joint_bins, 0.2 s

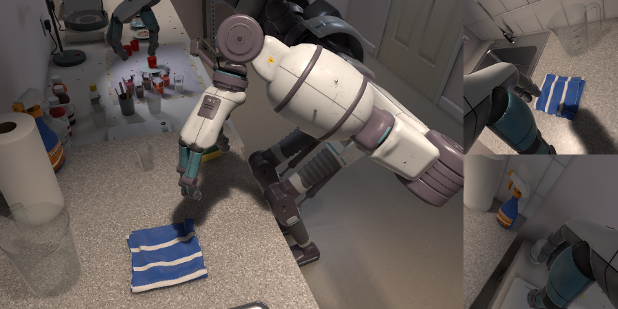R joints 152 24 -82 115 -97 97 -90, 612 88 376, 0 0 -100, 100 0 0, 52, tips 21 22 153, 29 94 155, 6 94 154. L joints 154 92 -86 123 77 -108 67, 527 544 320, -9 -9 -99, -71 -69 13, 113, tips 22 9 153, 30 -125 155, 6 -124 154. Torso joints 285. Camera 650 1127 832, -22 -75 -63, -96 28 1

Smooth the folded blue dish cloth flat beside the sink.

128 128 128 128 128 128 128 112 128 128 128 128 128 128 128 128 128 130 129 132 128 133 127 122 241 128 128 128 128 128 128 128 128 128 128
